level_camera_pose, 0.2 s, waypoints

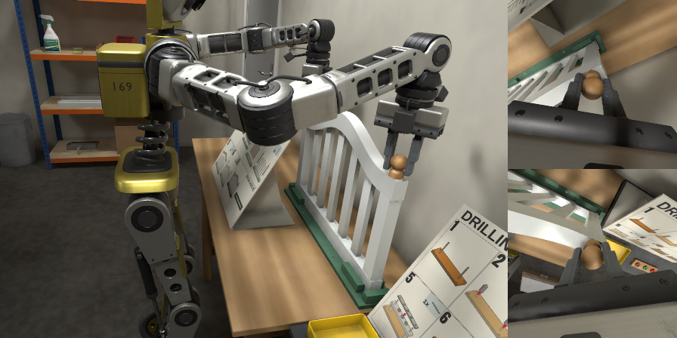R 292 269 638, 0 100 0, 78 0 -63, 30. L 190 269 1082, 0 100 0, 46 0 89, 29. Base. Camera 588, 2 41 91, 100 -5 0
R573567409500600500578500437030 L547567521500600500546500589029 B500500500

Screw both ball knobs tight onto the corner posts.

R573567409500600500578500437045 L547567521500600500545500589044
